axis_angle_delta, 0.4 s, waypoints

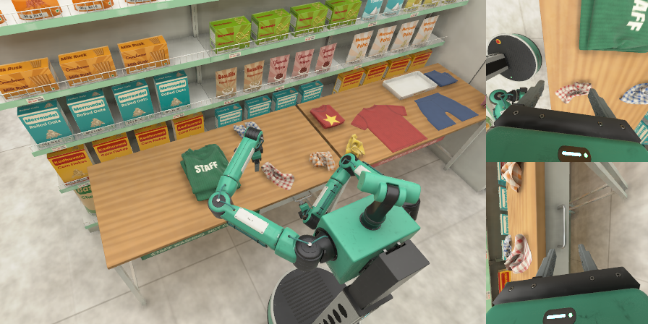R 456 -77 773, 72 -34 -60, -68 -17 -71, 46. L 652 176 1091, -1 -8 -100, 99 -16 0, 90. Base. Camera -235 720 2359, 56 -30 -77, -43 -90 4

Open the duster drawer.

right position: 1.1 -3.5 -0.7; rotation: 0.81 -0.43 0.41 11.7; gripper: 3.9
base: 0.0 0.0 0.0
